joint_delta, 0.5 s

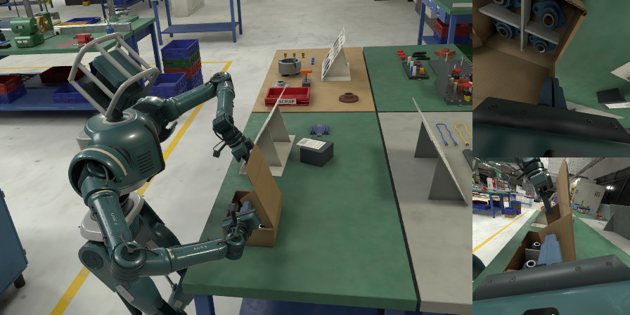R joints 58 50 -77 92 -11 50 52, 463 -66 167, -1 100 0, 92 1 38, 0. L joints 107 45 -106 127 -113 78 95, 452 153 183, 50 3 -87, -15 99 -5, 2. Torso joints 371. Base. Camera 765 -1264 986, -23 86 -46, 97 22 -8

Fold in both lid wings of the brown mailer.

R457508524519477496390501 L462512458600305529625498 B500500500
